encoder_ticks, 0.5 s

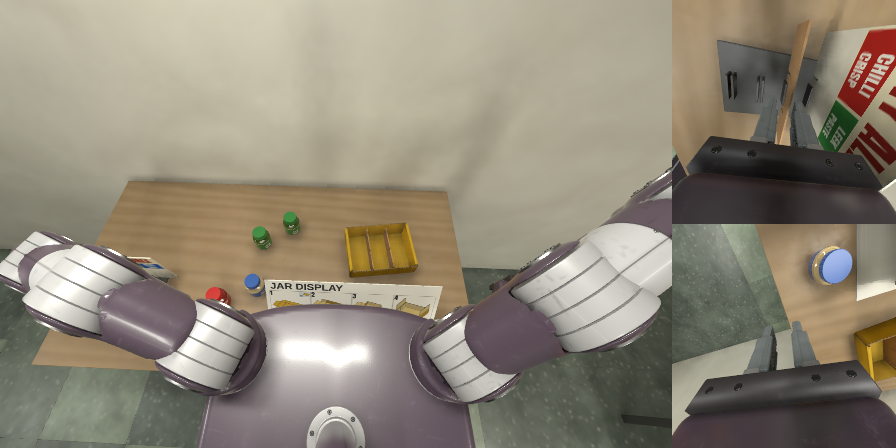R joints 57 29 34 118 -11 0 -37, 207 -411 161, 0 0 -100, 16 99 0, 24. L joints 69 56 44 42 12 35 -169, 260 632 83, 13 0 -99, 99 -1 13, 22. Torso joints 850. Base. Camera 8 3 909, 51 1 -86, 3 -100 0
2694,2372,2434,3388,1921,2045,1632,24,2831,2686,2553,2525,2182,2450,125,22,850,0,0,2048

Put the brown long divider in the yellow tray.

2694,2373,2433,3388,1921,2045,1632,24,2813,2746,2519,2490,2156,2461,162,22,850,0,0,2048
